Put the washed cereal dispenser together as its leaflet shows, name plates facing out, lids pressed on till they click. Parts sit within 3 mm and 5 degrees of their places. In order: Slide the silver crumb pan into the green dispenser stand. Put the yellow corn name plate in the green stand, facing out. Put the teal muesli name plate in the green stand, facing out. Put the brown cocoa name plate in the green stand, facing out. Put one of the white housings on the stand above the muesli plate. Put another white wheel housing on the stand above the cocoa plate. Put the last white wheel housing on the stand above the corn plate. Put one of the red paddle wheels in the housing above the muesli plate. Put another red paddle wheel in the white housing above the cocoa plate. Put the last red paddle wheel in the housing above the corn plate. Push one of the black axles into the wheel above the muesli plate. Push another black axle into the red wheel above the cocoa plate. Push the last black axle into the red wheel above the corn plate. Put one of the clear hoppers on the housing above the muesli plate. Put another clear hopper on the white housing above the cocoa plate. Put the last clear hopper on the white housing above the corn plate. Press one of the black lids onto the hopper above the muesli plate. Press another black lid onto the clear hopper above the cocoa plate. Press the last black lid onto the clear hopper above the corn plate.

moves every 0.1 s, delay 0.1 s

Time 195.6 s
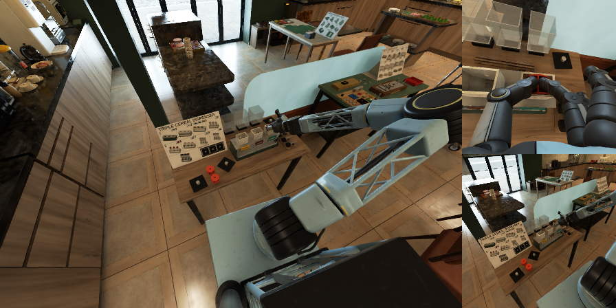C553 R572686451480567571591485540000t500486675i530595676m500508678r470595677e635563328

Rm500500499
Rt500498500m500502500
R500500500t500497500m500503500
Rt500497500
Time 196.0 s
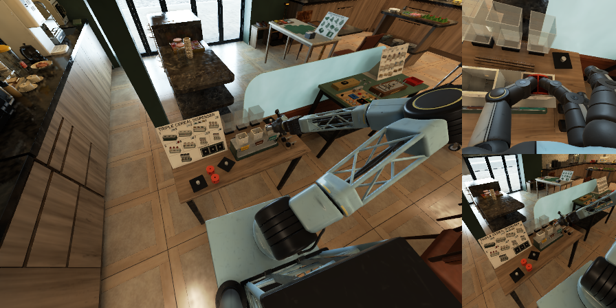C553 R572686451480567571591485540002t500484675i530595676m500510677r470595677e636563328

Ri500512494m500504500r500512493
Ri500515492m500504500r500517491
R500499500t500496501i500520488m500506501r500517490
R500496500t500495501i500515490r500516489
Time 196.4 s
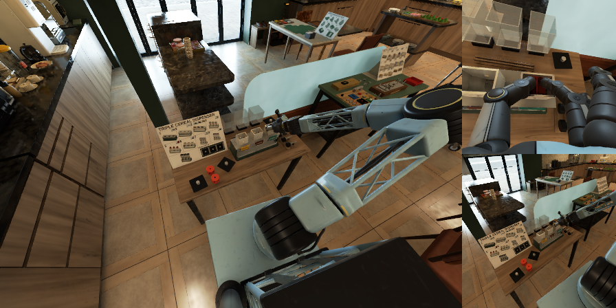C553 R572686451480567572591485540008t500482675i530604672m500514677r470604672e636563328

R500487499t500491501i500513491m500506500r500513490
R500478498t500495501i500509493r500510492
R501473496t500498500m500503500r500506495
R501473495i500503497r500503497
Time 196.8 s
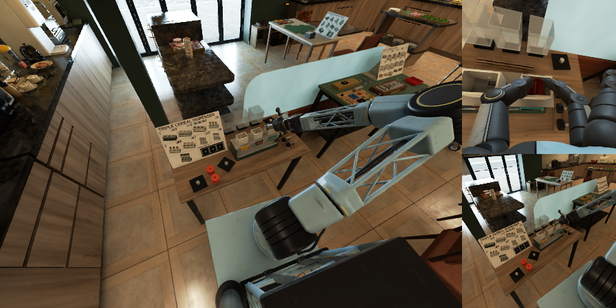C553 R572680450480567572591485539021t500476676i530622660m500520678r470621660e633558326

R501479496t500501500r500502498
R501486497m500501500
R501494499
R501498499
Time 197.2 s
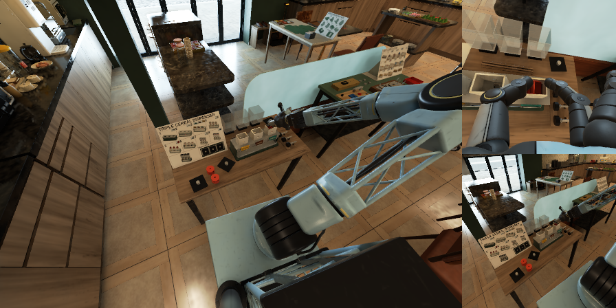C553 R573672449480567572591485539022t500476676i530624657m500521678r470624657e629549322

hold
hold
hold
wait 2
R497500497499496499500t500496500m500504500
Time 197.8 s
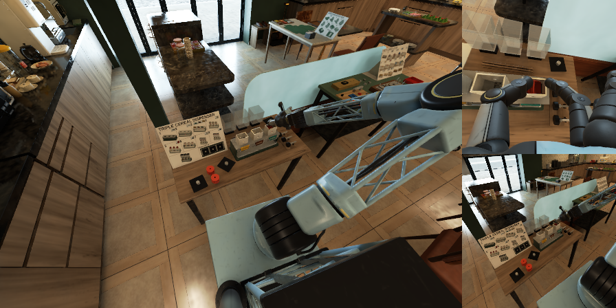C553 R573671448480567572591485539022t500476676i530624657m500522678r470624657e629549322

R493501494498491498500t500493500m500507500
R489502491496487497500t500490500m500510500
R487502489495484496500t500491500m500509500
R486502488494482496500
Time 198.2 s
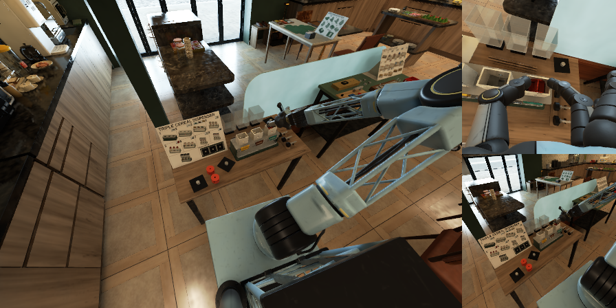C553 R570672446474569567585484550034t500471676i530625657m500528678r470624657e626546322

R486503488494481495500
R486503488495481495500
R485503488495481495500
R485502488496481494500
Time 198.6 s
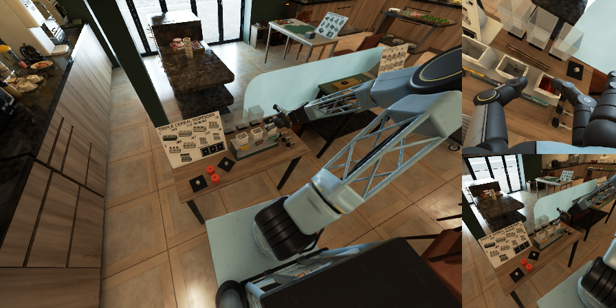C553 R564673441463576553568483572045t500465676i530625657m500533678r470624657e617539326

R485502488496481494500
R485503487496482493500
R485503488496482493500
R484503488497481493500
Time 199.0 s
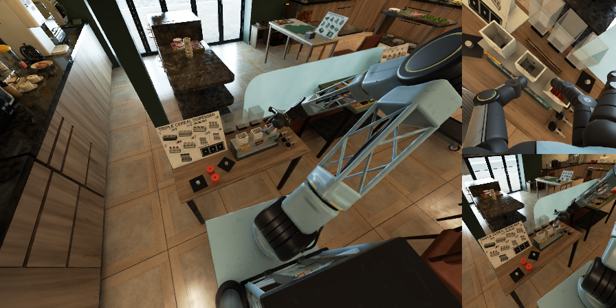C553 R558674435457582538544482588046t500465676i530625657m500534678r470624657e609535330

R484502488498481493500
R485502487498482493500
R484502487498482493500
R484503488499481493500
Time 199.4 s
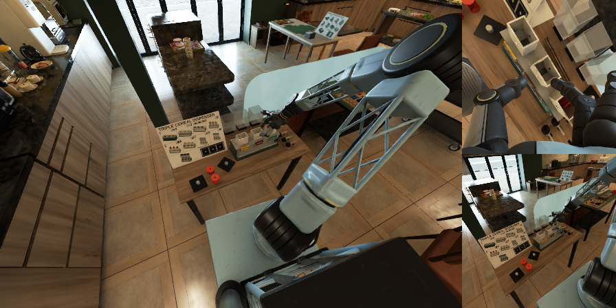C553 R551675430457587524517482597046t500465676i530625657m500534678r470624657e601532334

R484503488500481493500
R484503487500481493500
R483502487500482493500
R483502487501482493500
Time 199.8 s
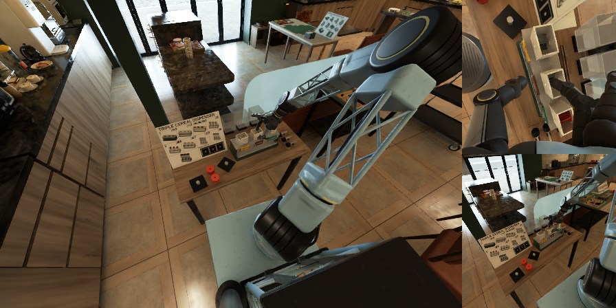C553 R545677424461591512488482598046t500465676i530625657m500534678r470624657e595530338

R484503487501481493500
R484503486502481493500
R484503487502482493500
R484503486503482494500
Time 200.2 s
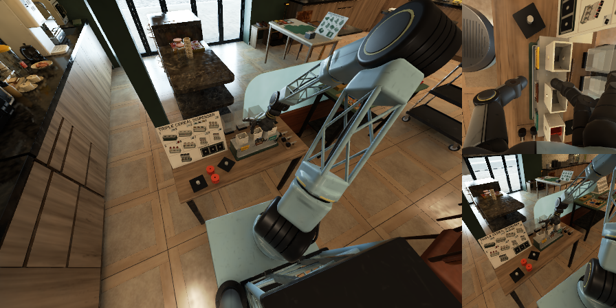C553 R538678418468595505460482590046t500465676i530625657m500534678r470624657e588528340

R483504486503482494500
R484505486504481494500
R483505487504481494500
R483506486505482495500
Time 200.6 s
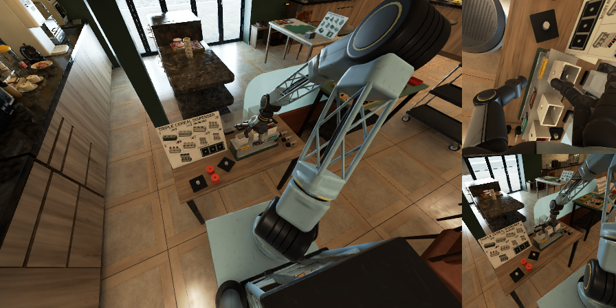C553 R531680412476597502436483575046t500465676i530625657m500534678r470624657e581526342

R484508486505482495500
R484509486505482495500
R483509486505481496500
R484509486506481496500
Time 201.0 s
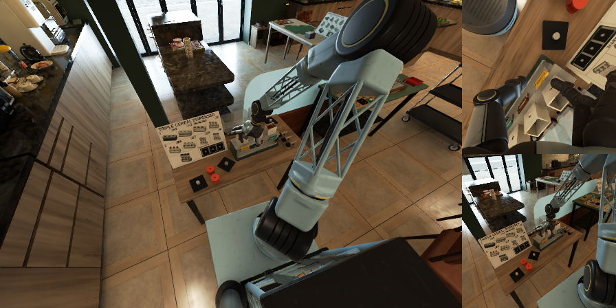C553 R525683407483598503417484553046t500465676i530625657m500534678r470624657e574524343

R485509485507482497500
R483509485507482497500
R483509485506482497500
R484509485506482498500
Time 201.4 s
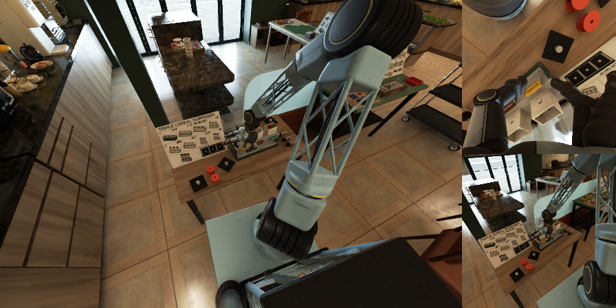C553 R518687401486599508405484527046t500465676i530625657m500534678r470624657e567522344

R485509485507482499500
R485510485507481499500
R484509486507482499500
R487508488506485500500
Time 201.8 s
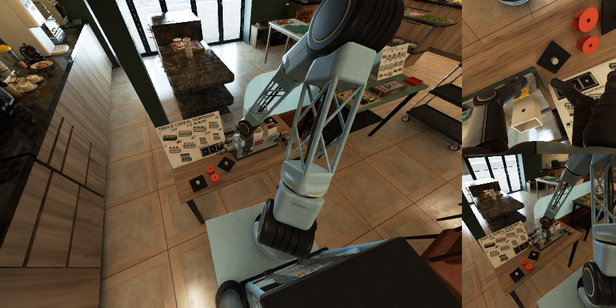C553 R511691395485598514401485499046t500465676i530625657m500534678r470624657e557521345

R490506489505487500500
R491506490504488500500
R490507491504489500500
R490507490504489501500
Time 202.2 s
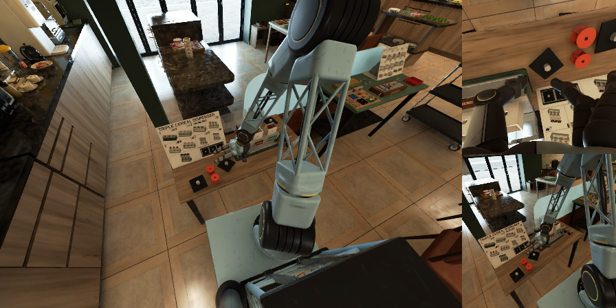C553 R506694390482597518404486477046t500465676i530625657m500534678r470624657e546520345

R490506490505488501500
R489507489506486501500e468502500
R486510487506483502500e469505504
R486512487506482502500e470509507
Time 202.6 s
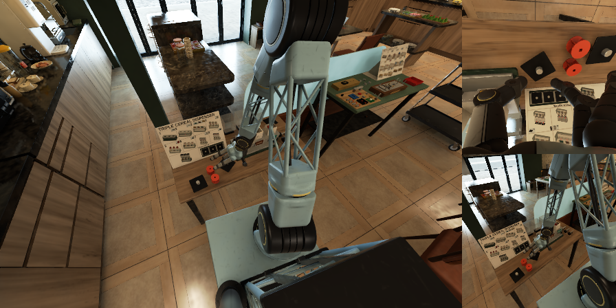C553 R502697386477595521410487459046t500465676i530625657m500534678r470624657e533520345

R485512486506482503500
R485512485507482504500
R486513486506482504500
R486513486506482504500
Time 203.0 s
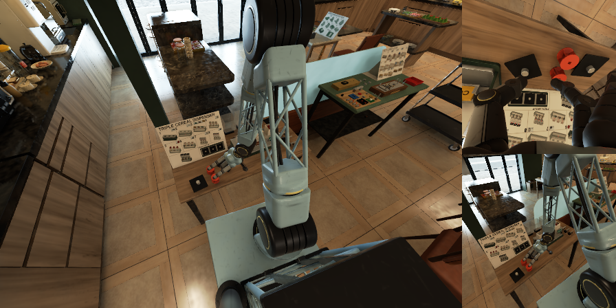C553 R495702380467592522424488435046t500465676i530625657m500534678r470624657e522524349

R485513486505482505500
R485513486505482506500
R486513487504481506500
R486513487504481506500
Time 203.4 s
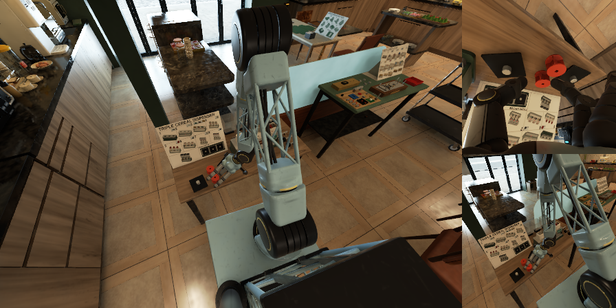C553 R489707375456588519445490417046t500465676i530625657m500534678r470624657e516531356

R486513487504482506500
R488511488503485506500
R490509490502487505500
R493507493501490504500
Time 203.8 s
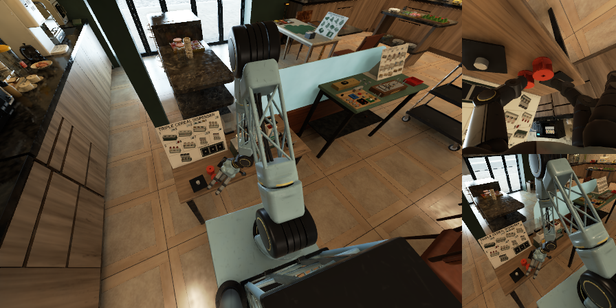C553 R483713369445583510469492405046t500465676i530625657m500534678r470624657e515540365

R495505496500494503500
R498502498500497502500
hold
hold
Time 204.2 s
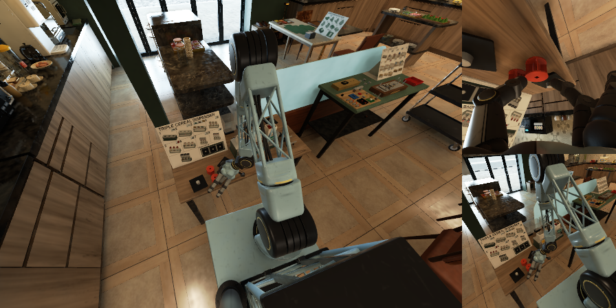C553 R480715367441580505480492402046t500465676i530625657m500534678r470624657e515544368

hold
hold
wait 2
R499509501
R499518502500499500500
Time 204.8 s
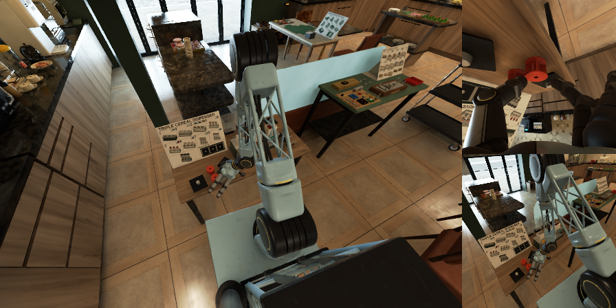C553 R480715367441580505480492402046t500465676i530625657m500534678r470624657e515544368

R499523502
R500522501
R500517500
R500512500
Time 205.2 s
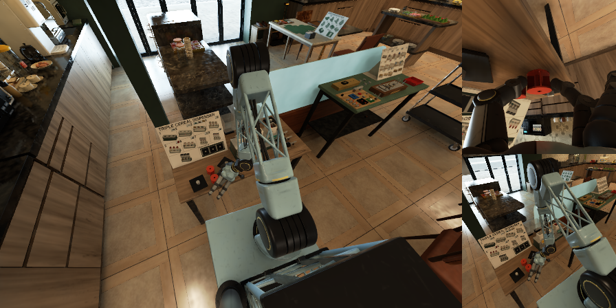C553 R480724367441580504481491402046t500465676i530625657m500534678r470624657e513553375

hold
Rt500501500m500499500
Rt500504500m500495500
R501503499
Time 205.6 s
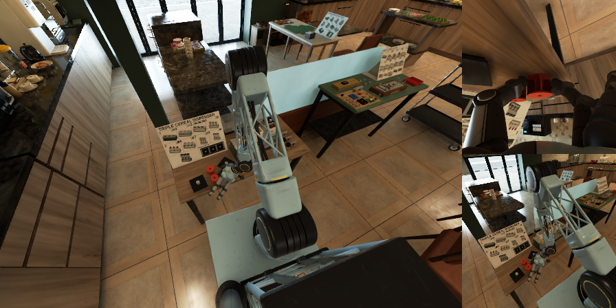C553 R480726368440580505481493402044t500466675i530625657m500533678r470624657e512556376

Rt500504500m500495500
Rt500504500m500495500
Rt500504500m500495500
Rt500504500m500495500
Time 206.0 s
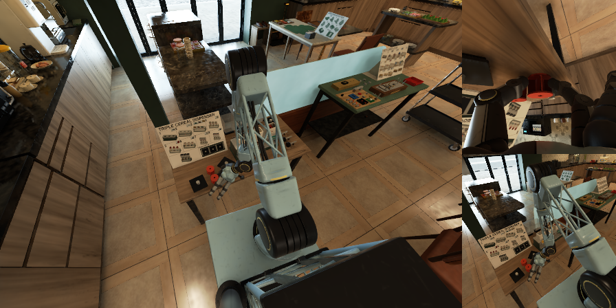C553 R480726368440580506481493402037t500467676i530625657m500527678r470624657e512556376

Rt500505500m500495500
Rm500495500
Rt500505500m500495500
Rt500505500m500495500
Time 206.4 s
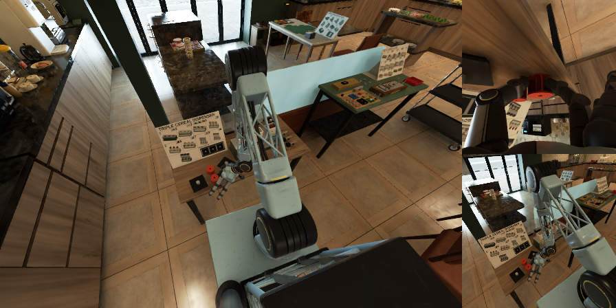C553 R480726368440580506481493402029t500469676i530625657m500521678r470624657e511556376

Rt500505500m500495500
Rt500506500m500495500
Rm500495500
Rt500506500m500495500
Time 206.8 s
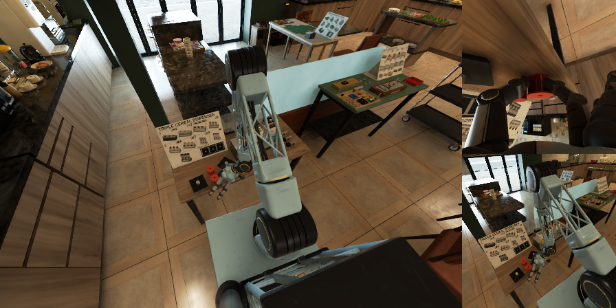C553 R480726368441580506481493402022t500471676i530625657m500515678r470624657e511556376

Rt500506499m500495500
Rt500506499m500495500
Rt500506499m500495500
Rm500496500
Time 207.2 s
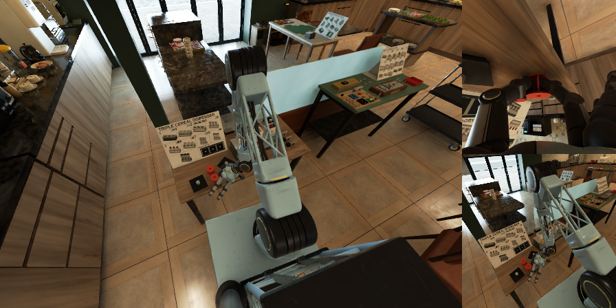C553 R480726368441580506481493402013t500474676i530625657m500510678r470624657e512556376

Rt500505500
Rt500505500
Rt500504499m500494497
Rt500504498i500496503m500492496r500497503
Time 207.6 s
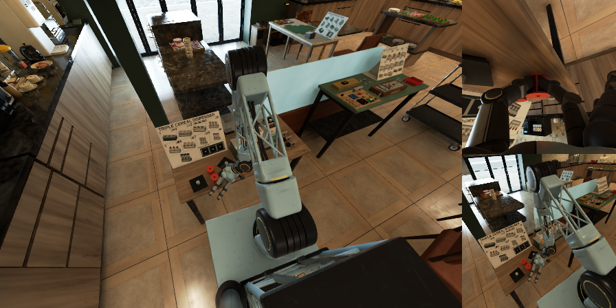C553 R480726368441580506481493402008t500477676i530625657m500507678r470624657e512556376

Ri500495505r500496504
Ri500495504r500495504
Ri500495504r500495504
Ri500499501r500496503
